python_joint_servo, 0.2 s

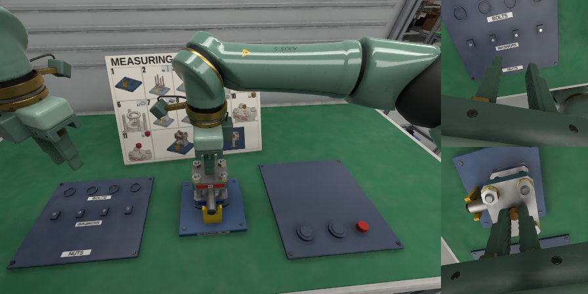R joints 113 8 -95 87 -111 106 -49, 479 23 117, 0 0 -100, 100 8 0, 11. L joints 134 59 -108 115 -107 112 -2, 441 276 175, 0 -1 -100, -34 -94 0, 30. Torso joints 261. Base. Camera 183 0 435, 75 0 -67, 0 -100 0
right.servo_j([1.969, 0.134, -1.659, 1.524, -1.944, 1.842, -0.858])
right.gripper.move(0.011)
left.servo_j([2.332, 1.026, -1.893, 2.013, -1.874, 1.952, -0.038])
left.gripper.move(0.030)
torso.move(0.261)
base.move(0.000, 0.000, 0.000)

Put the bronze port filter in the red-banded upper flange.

right.servo_j([1.967, 0.138, -1.660, 1.530, -1.946, 1.839, -0.854])
right.gripper.move(0.000)
